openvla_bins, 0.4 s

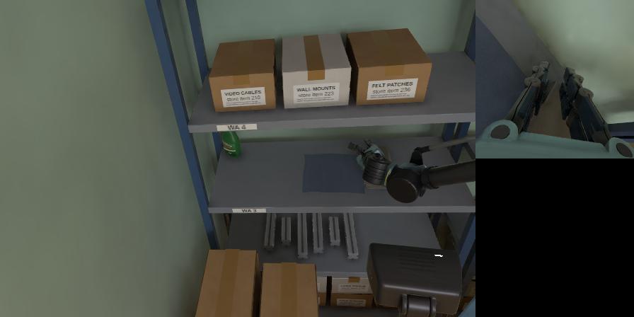R 496 -40 1439, 18 -31 93, 72 -61 -34, 26. Camera 958, -12 -78 -62

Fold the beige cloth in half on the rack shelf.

127 126 125 130 125 128 54
